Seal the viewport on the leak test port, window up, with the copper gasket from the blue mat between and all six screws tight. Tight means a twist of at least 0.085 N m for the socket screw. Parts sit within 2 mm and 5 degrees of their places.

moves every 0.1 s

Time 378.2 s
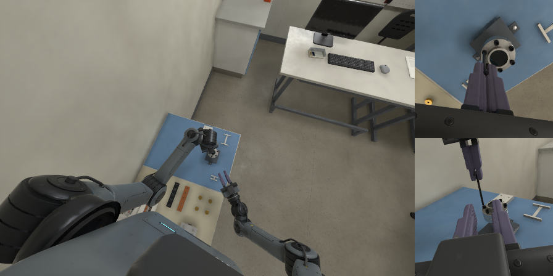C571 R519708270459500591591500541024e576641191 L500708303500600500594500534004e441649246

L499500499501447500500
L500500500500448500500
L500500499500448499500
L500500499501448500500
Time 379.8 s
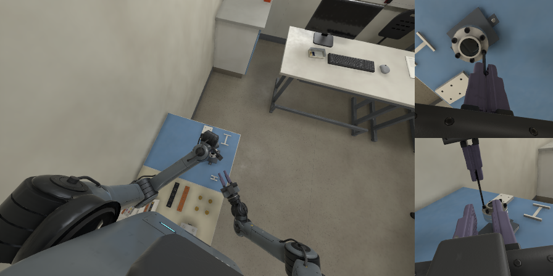C571 R519708270459500591591500541024e576641191 L501708302500600500414500449004e433650245

L500500501500448500500
L501499502500448500500
L501500501500448500500
L500500501500448501500
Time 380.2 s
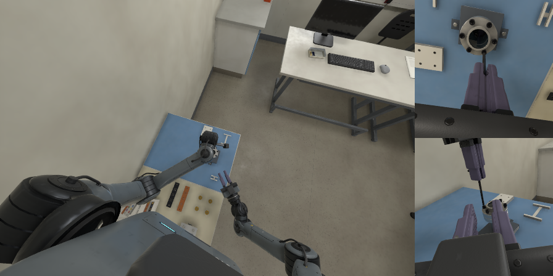C571 R519708270459500591591500541024e576641191 L501708303501600500477500403004e436650248

L500500501500448501500
L500500501500448500500
L500500500500451500500
L499502500500470500500
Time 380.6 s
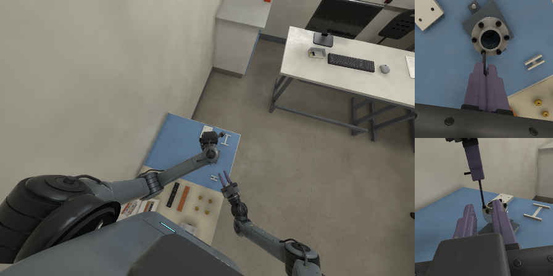C571 R519708270459500591591500541024e576641191 L501708303500600500552500415004e440649251

L499503501500490500500
L499505500
L500505500
hold
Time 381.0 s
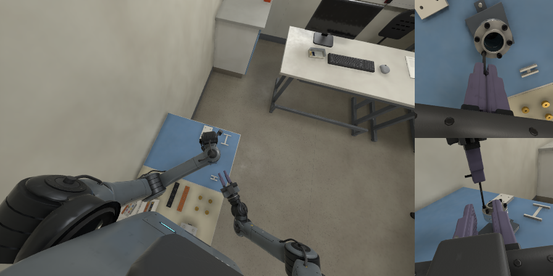C571 R519708270459500591591500541024e576641191 L501710303500600500560500420004e442649250

hold
hold
L498500499
L497500498
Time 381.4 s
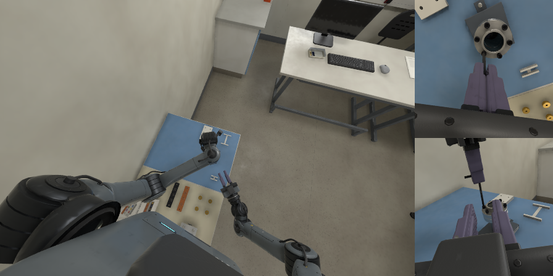C571 R519708270459500591591500541024e576641191 L501710303501600501560500420004e441649249

hold
L500501500
hold
hold
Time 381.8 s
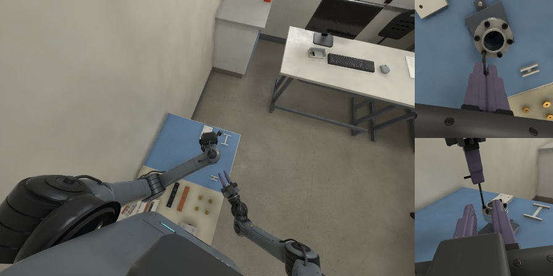C571 R519708270459500591591500541024e576641191 L501710303500600500560500420004e441649249

hold
L500500500500523500500
L500500500500546501500
L500500500500554500500
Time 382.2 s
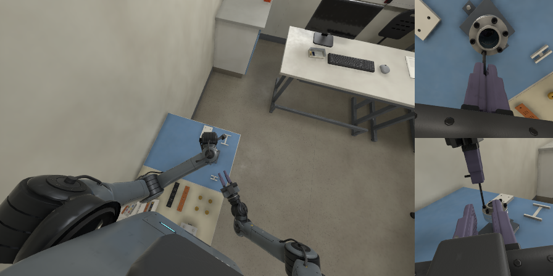C571 R519708270459500591591500541024e576641191 L501710303500600500529500404004e439649249

L500500500500554500500
L500500500500554500500
L500500500500555500500
L500500500500555500500
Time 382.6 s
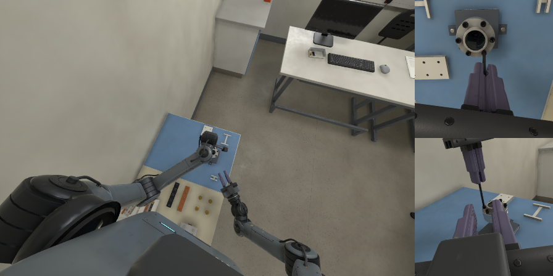C571 R519708270459500591591500541024e576641191 L501710303500600500440500420004e436650246

L500500499501554500500
L500500500501553500500
L500500500500553500500
L500500500500553500500
